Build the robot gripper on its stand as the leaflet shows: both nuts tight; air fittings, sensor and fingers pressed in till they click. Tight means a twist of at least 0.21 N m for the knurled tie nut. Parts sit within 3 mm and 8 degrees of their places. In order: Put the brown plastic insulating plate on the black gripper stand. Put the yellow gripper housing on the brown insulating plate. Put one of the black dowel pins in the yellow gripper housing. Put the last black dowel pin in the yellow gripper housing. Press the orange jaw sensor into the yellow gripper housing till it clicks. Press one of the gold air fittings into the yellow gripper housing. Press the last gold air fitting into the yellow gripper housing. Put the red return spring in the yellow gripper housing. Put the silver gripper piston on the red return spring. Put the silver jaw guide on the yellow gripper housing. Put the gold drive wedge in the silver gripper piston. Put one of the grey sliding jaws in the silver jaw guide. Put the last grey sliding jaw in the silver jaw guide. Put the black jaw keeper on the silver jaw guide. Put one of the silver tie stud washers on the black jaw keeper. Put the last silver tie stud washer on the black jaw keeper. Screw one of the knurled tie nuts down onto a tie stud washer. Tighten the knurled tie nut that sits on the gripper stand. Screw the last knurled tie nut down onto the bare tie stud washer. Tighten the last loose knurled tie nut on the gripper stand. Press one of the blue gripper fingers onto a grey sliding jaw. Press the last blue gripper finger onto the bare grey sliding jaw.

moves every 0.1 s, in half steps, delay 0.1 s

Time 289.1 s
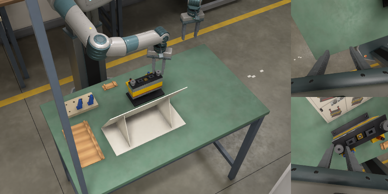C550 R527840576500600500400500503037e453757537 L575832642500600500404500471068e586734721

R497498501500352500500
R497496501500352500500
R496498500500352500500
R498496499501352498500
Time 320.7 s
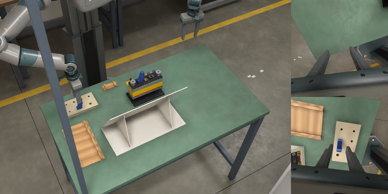C550 R418851536501600500453500588043e340749527 L575831641500600500404500471068e587734721

R499520502499500502500
R496536502
R496550502
R498560503
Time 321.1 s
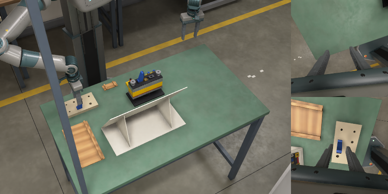C550 R417855536500600500453500588043e342750527 L575831641500600500404500471068e587734721

R499564502
R499560502
R497550501
R499536502
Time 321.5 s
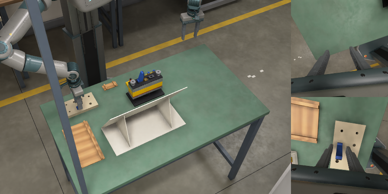C550 R417866536500600500453500588043e345755527 L575831641500600500404500471068e587734721

R499522502
R499510502
hold
hold
